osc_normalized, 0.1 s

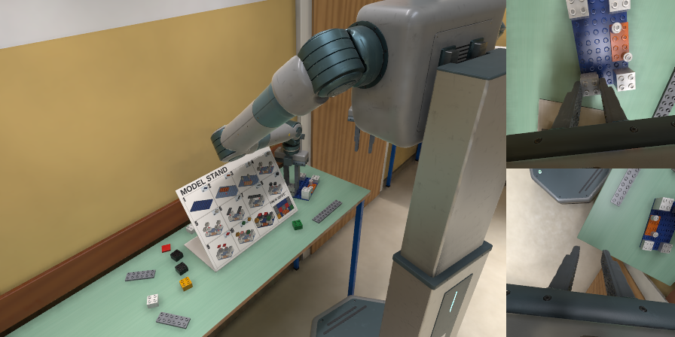R 362 -201 208, 0 0 -100, 83 56 0, 39. L 509 40 51, 0 0 -100, -83 -56 0, 30. Base. Camera -449 701 853, 76 -39 -52, -49 -87 -8

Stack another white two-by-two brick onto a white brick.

[0.000, 0.000, 0.000, 0.000, 0.000, 0.000, 0.39, 0.007, 0.002, 0.001, 0.000, 0.000, 0.000, 1.00, 0.000, 0.000, 0.000]
